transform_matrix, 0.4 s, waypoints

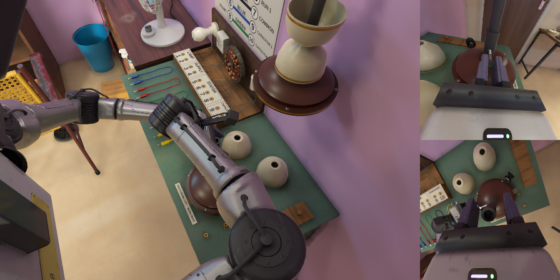R 485 103 260, 55 -15 -82, -27 -96 0, 50. L 480 175 109, 0 -100 -1, -100 0 0, 12. Base. Camera 308 -250 866, 23 52 -83, 90 -43 -2
right matrix: 0.789 -0.273 0.550 0.485 -0.225 -0.962 -0.154 0.103 0.571 -0.003 -0.821 0.260; gripper: 0.050
left matrix: 0.000 -1.000 0.001 0.480 -0.006 -0.001 -1.000 0.175 1.000 0.000 -0.006 0.109; gripper: 0.012
base: 0.000 0.000 0.000

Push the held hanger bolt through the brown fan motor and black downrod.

right matrix: 0.790 -0.273 0.550 0.485 -0.226 -0.962 -0.153 0.103 0.570 -0.003 -0.821 0.260
left matrix: 0.000 -1.000 0.001 0.480 -0.006 -0.001 -1.000 0.169 1.000 0.000 -0.006 0.107; gripper: 0.000
